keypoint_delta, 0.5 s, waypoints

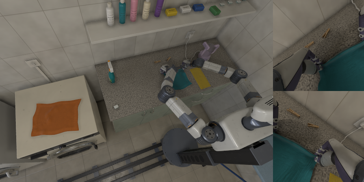R 586 1178 832, -8 99 -9, -32 6 94, 0, tips 15 39 125, 21 54 127, 5 51 125, -12 47 122, -28 49 109. L 403 1178 770, 12 99 -2, 33 -6 -94, 0, tips 16 -39 126, 23 -53 126, 3 -51 125, -13 -47 122, -28 -49 109. Base. Camera 1196, 9 90 42, 100 -10 0

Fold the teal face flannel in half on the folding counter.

R504472480500501502500501502t504534483i498478490m500492495r500501500l500500500 L508473481499499501499499501t503462481i496522489m502509495r500500500l500499500
